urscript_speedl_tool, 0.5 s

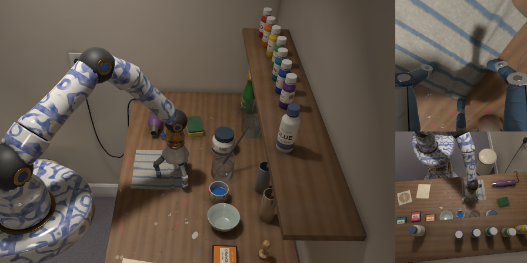R -37 1090 1010, 0 100 0, 100 0 1, 105, tips 0 -57 147, 55 31 147, -54 31 147. Camera 1865, 3 66 75, 100 -4 0

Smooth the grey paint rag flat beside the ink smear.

speedl(in_tool([0.031, 0.002, -0.103, 0.00, 0.00, 0.00]), a=5)
rq_move(48)
set_thumb([0.000, -0.033, 0.000])
set_index([0.026, 0.015, -0.001])
set_middle([-0.028, 0.016, -0.001])
